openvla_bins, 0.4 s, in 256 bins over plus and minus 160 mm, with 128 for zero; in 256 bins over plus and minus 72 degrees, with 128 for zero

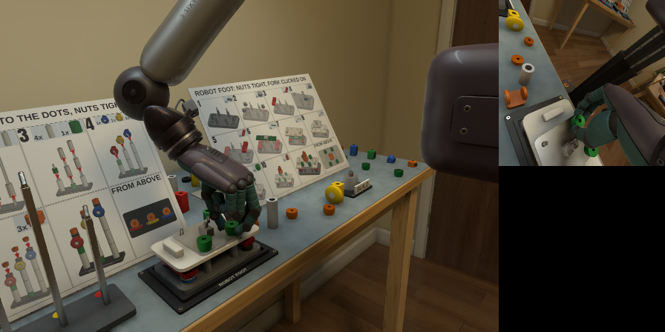R -28 91 531, 5 95 31, 97 2 -23, 14, tips 17 31 124, 24 61 125, 6 61 125, -10 40 62, -21 40 57. Base. Camera 329, -6 -95 -31

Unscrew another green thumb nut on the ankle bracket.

130 127 128 124 49 102 0 128 135 125 127 124 127 128 125 126 128 128 126 128 128 126 128 128 128
